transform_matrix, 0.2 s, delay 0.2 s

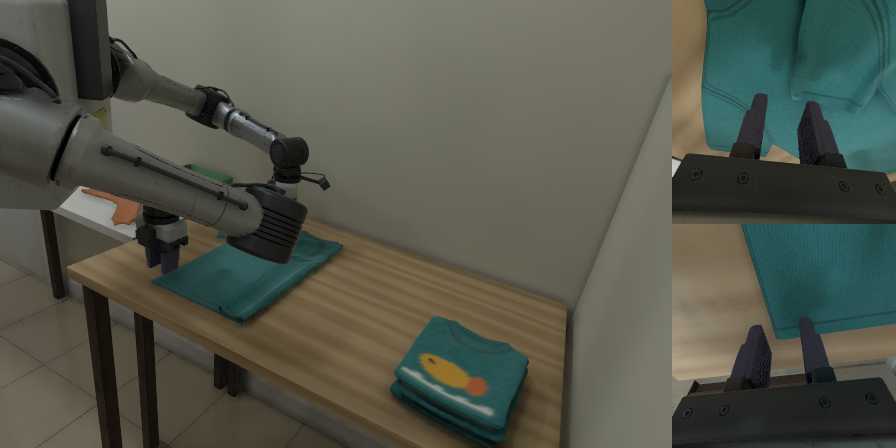R 179 96 42, 0 0 -100, 78 -62 0, 30. L 447 288 76, 0 0 -100, -6 -100 0, 32. Base. Camera 332 -771 533, 22 89 -40, 98 -18 12
right matrix: 0.623 0.782 -0.005 0.179 0.782 -0.623 0.001 0.096 -0.002 -0.004 -1.000 0.042; gripper: 0.030
left matrix: 0.998 -0.062 -0.001 0.447 -0.062 -0.998 0.000 0.288 -0.001 0.000 -1.000 0.076; gripper: 0.032
base: 0.000 0.000 0.000

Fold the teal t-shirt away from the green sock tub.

right matrix: 0.623 0.782 -0.005 0.179 0.782 -0.623 0.000 0.096 -0.003 -0.003 -1.000 0.042
left matrix: 0.977 0.212 -0.001 0.392 0.212 -0.977 0.000 0.323 -0.001 0.000 -1.000 0.074; gripper: 0.030
